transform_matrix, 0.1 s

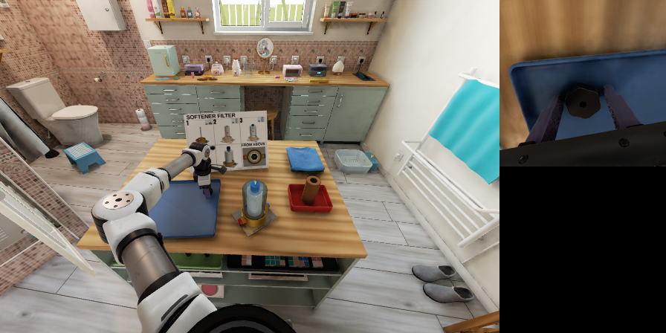R 849 126 23, 0 0 -100, -100 -8 0, 56. Base. Head -6 40. Camera 255 -9 656, 76 -8 -64, -10 -100 0
matrix: 0.082 -0.997 0.000 0.849 -0.997 -0.082 0.000 0.126 0.000 0.000 -1.000 0.023; gripper: 0.056
base: 0.000 0.000 0.000
head: -0.100 0.698

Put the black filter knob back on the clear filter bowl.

matrix: 0.082 -0.997 0.001 0.848 -0.997 -0.082 0.000 0.126 0.000 -0.001 -1.000 0.021
head: -0.102 0.699
